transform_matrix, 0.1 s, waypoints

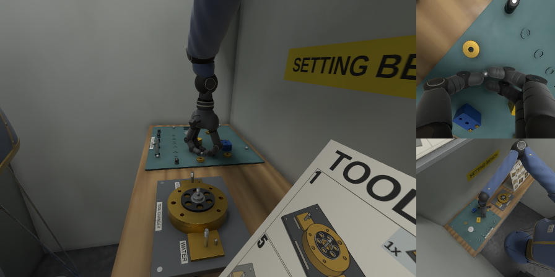R 721 -93 9, 0 0 -100, -42 91 0, 4, tips 0 -15 158, 15 14 159, -15 9 159. Camera 394 -649 328, 49 79 -37, 86 -51 5
matrix: -0.906 -0.423 0.000 0.721 -0.423 0.906 0.001 -0.093 0.000 0.001 -1.000 0.009; gripper: 0.004; thumb: 0.000 -0.015 0.158; index: 0.015 0.014 0.159; middle: -0.015 0.009 0.159

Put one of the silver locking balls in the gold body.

matrix: -0.902 -0.432 0.005 0.720 -0.432 0.902 -0.004 -0.093 -0.003 -0.006 -1.000 0.008; gripper: 0.003; thumb: 0.000 -0.014 0.158; index: 0.015 0.012 0.159; middle: -0.015 0.011 0.159
